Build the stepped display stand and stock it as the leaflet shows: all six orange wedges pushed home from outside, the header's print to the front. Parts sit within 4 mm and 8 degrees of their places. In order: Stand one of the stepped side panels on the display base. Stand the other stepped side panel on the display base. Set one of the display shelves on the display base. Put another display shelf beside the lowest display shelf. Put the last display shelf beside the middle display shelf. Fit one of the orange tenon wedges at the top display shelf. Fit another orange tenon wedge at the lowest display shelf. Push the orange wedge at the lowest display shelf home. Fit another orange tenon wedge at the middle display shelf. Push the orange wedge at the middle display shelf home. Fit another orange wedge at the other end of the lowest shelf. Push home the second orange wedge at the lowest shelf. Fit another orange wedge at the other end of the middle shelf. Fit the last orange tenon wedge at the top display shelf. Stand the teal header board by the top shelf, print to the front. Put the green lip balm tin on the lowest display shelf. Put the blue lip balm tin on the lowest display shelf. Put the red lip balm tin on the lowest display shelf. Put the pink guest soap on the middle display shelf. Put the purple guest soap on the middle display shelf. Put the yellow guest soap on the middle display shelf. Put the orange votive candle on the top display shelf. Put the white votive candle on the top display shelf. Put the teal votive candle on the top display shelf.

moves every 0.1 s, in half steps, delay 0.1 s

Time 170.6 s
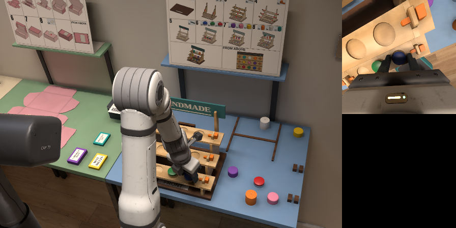C541 R488757457514598516574501433047e468617407

hold
R500484500
R503470499500498500500
R511466494501490498500
R527474488501484498500
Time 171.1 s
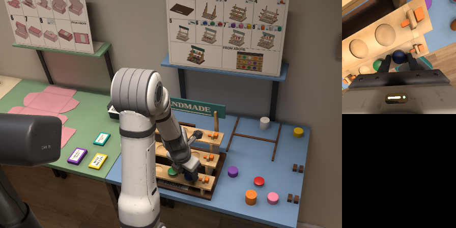C541 R488754457514598516574501433047e467616404

R551482480503480499500
R572486472503478499505
R588490466503478497500
R597494466504478495500
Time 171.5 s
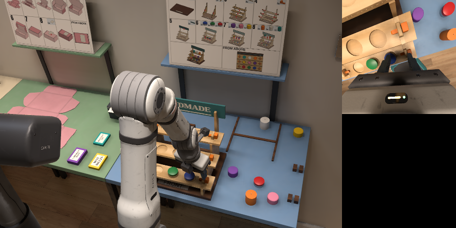C541 R497750454512597520582501443047e469614397

R601502472504478495500
R603510481504478495500
R603520497506484496500
R603528510507492494500
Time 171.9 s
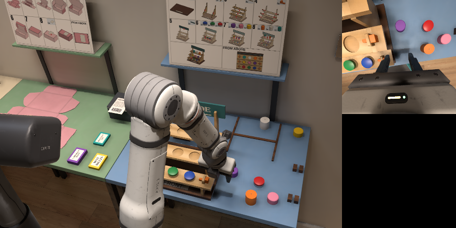C541 R517750448511596525590501456052e478615395

R602534523510496493500
R597536529512496492500
R588536529514494493500
R578536527517494492500
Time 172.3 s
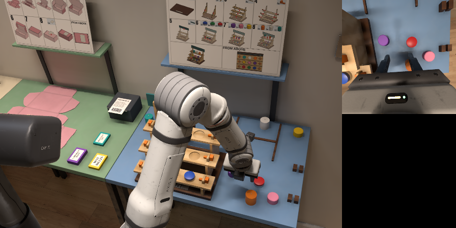C541 R537756452513594532592501460052e493622401

R555530523519496493500
R535522516517500492500
R516508508510500493500
R505502503504500495500
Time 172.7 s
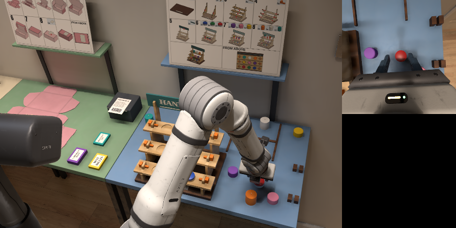C541 R549763456516589542593501463052e504629405

R502498501
hold
hold
hold
hold
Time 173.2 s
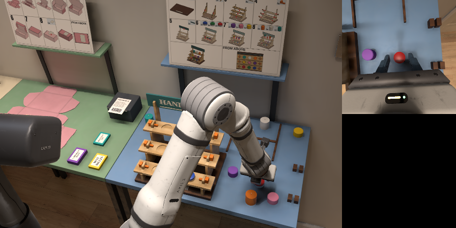C541 R550763457517588544593500463052e504629405

R500516500
R500532500
R502536501
R503528499
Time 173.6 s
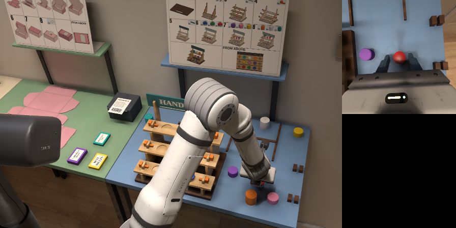C541 R550767457517588544593500463052e506631406

R501516498
hold
hold
R498498499500500500460
R500500500500500500460
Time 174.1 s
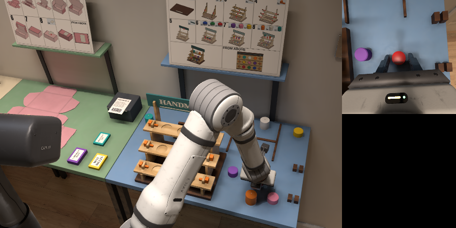C541 R551770457517588544593500463052e509633408

R500500500500500500460
R500500500500500500460
R500498500500500500463
hold
